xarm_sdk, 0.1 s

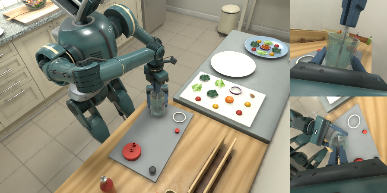R 396 9 1036, 0 0 -100, 95 -32 0, 7. L 403 -1 947, 53 -85 0, -85 -53 -1, 71. Base. Camera 791 -590 1715, -43 56 -71, 83 55 -7
right.set_servo_cartesian([396.4, 8.9, 1035.7, 179.9, 0.0, 71.3])
right.set_gripper_position(56)
left.set_servo_cartesian([403.3, -0.9, 947.5, -89.9, -89.5, -148.2])
left.set_gripper_position(548)
base.move(0.0, 0.0, 0.0)

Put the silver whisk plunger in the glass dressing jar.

right.set_servo_cartesian([396.5, 8.8, 1033.2, 179.9, 0.0, 71.3])
right.set_gripper_position(0)
left.set_servo_cartesian([403.3, -1.0, 947.3, -98.2, -89.6, -139.9])
left.set_gripper_position(425)
